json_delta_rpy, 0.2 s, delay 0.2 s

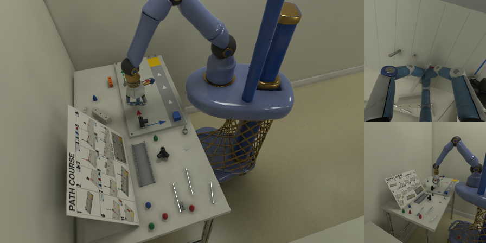R 462 129 54, 5 -13 -99, -10 99 -14, 1, tips 0 -12 132, 5 5 132, -5 5 132. Base. Camera 193 917 868, 4 -64 -77, -100 -5 -1

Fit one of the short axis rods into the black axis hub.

{"arm": {"position": {"x": -42.9, "y": 25.7, "z": 4.6}, "rotation": {"roll": -2.1, "pitch": 0.3, "yaw": 4.4}, "grip": 0.08}}
